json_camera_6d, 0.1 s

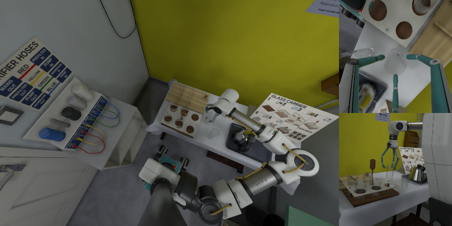R 318 23 911, 0 36 93, 35 -87 33, 74, tips 0 -43 199, 38 22 199, -38 22 200. Base. Camera 993, -1 -36 -93
{"arm": {"position": [0.318, 0.023, 0.911], "rotation": [-0.935, -0.329, 0.130, 0.354, -0.875, 0.332], "gripper": 0.074, "thumb": [0.000, -0.043, 0.199], "index": [0.038, 0.022, 0.199], "middle": [-0.038, 0.022, 0.200]}, "base": [0.000, 0.000, 0.000]}

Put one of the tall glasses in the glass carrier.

{"arm": {"position": [0.318, 0.023, 0.911], "rotation": [-0.935, -0.329, 0.130, 0.354, -0.874, 0.332], "gripper": 0.066, "thumb": [0.000, -0.038, 0.199], "index": [0.034, 0.020, 0.199], "middle": [-0.034, 0.019, 0.200]}, "base": [0.000, 0.000, 0.000]}
